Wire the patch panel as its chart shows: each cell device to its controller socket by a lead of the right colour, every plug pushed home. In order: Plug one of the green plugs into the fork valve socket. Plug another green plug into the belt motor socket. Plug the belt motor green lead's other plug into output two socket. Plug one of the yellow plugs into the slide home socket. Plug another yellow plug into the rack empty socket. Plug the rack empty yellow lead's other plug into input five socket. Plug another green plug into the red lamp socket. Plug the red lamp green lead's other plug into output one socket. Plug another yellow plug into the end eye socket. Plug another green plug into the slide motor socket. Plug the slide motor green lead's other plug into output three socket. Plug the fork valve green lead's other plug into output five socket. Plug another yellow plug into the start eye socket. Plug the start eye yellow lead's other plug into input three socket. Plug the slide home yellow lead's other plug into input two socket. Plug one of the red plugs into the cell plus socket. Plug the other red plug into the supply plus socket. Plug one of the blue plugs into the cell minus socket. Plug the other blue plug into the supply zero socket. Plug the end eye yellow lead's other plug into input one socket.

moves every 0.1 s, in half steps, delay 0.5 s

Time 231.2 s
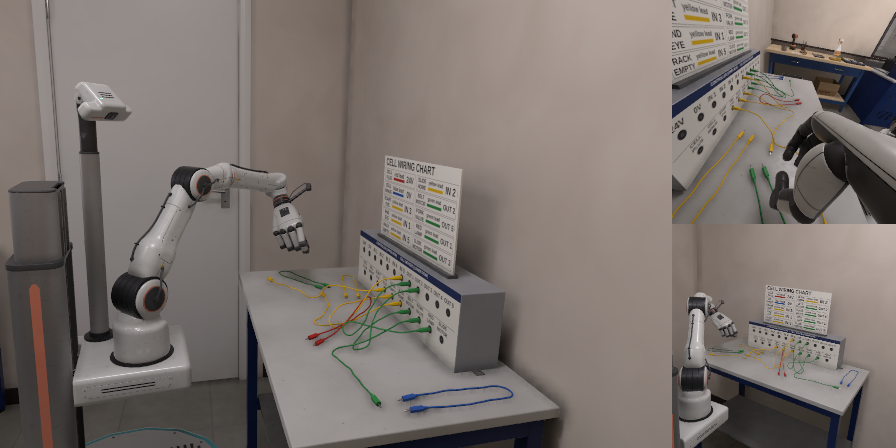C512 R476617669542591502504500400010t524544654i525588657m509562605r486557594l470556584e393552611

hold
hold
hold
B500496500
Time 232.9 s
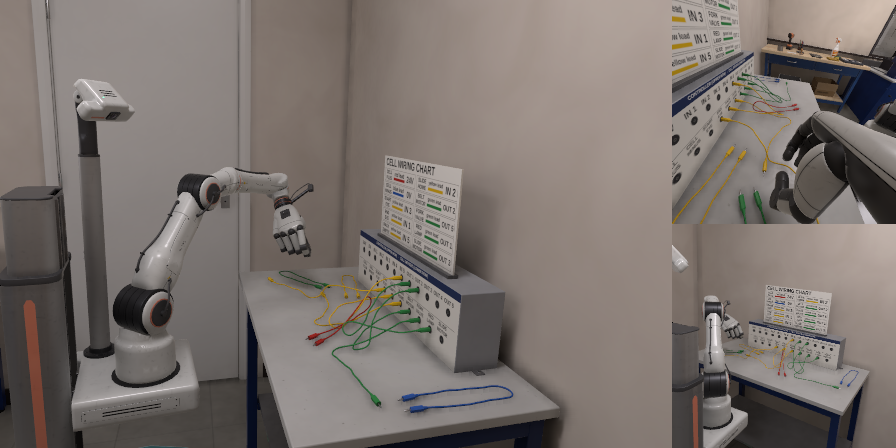C512 R481616652542591501503500400010t524544654i525588657m509562605r486557594l470556584e403555592

R496524514500510500500
R494542523500518500500
R495554530500524500500
R498564530500528500500
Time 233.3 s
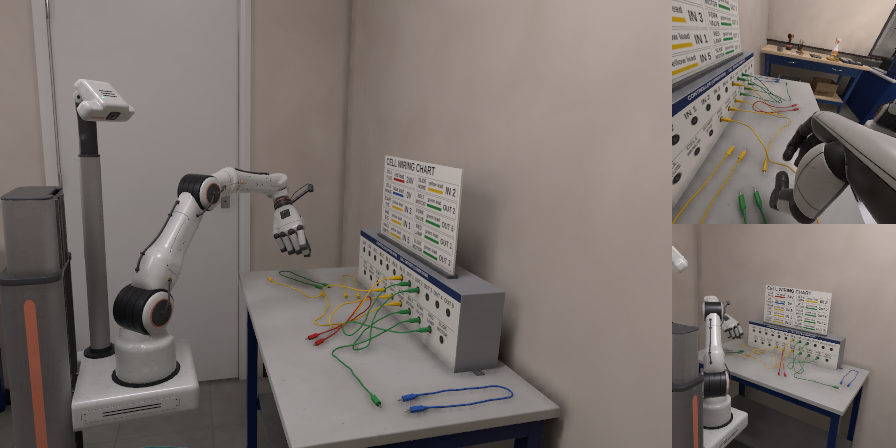C512 R481616652542591501502500400010t524544654i525588657m509562605r486557594l470556584e403555592

R501562527502526499500
R504546516502516499500
R506526506
R506512499
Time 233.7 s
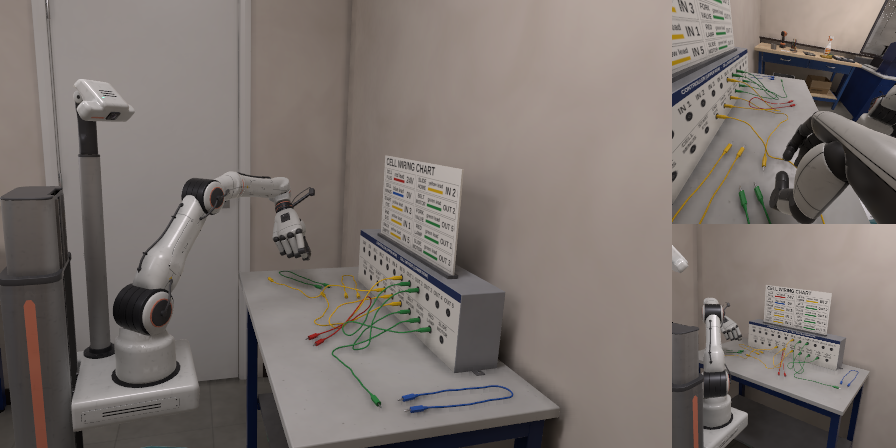C512 R480623656542591496492500400010t524544654i525588657m509562605r486557594l470556584e407564600

R504504498
hold
R500498500
hold
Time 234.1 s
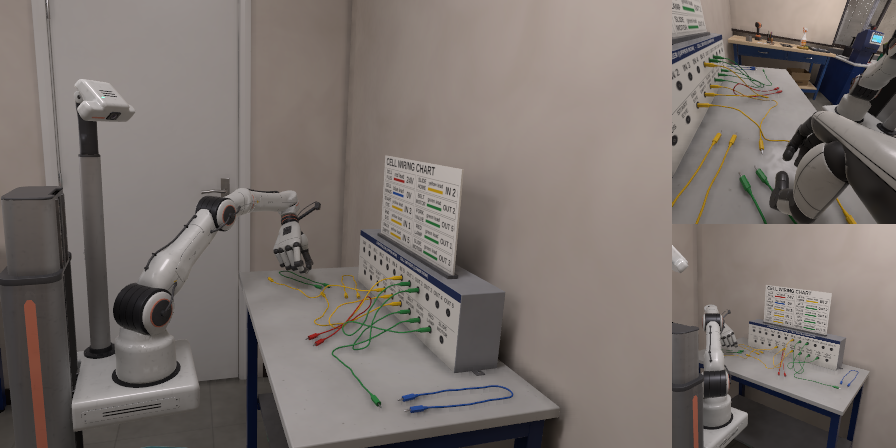C512 R480634661541591490477499403010t524544654i525588657m509562605r486557594l470556584e412574608

hold
R509506495500502500500
R519514492
R531528490500502500500
